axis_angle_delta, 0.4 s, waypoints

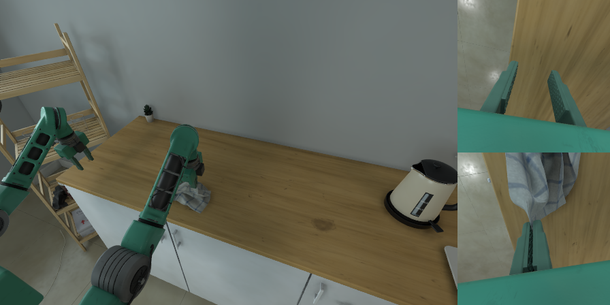R 576 -221 1001, 9 4 -99, 99 10 10, 2. L 545 290 991, 10 0 -100, 100 0 10, 48. Base. Camera 69 -570 1655, 72 29 -63, 36 -93 -3

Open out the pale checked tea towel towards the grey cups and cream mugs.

right position: 1.4 7.4 13.4; rotation: 0.51 -0.78 -0.36 9.9; gripper: 0.0
left position: 0.0 0.0 0.0
base: 0.0 0.0 0.0
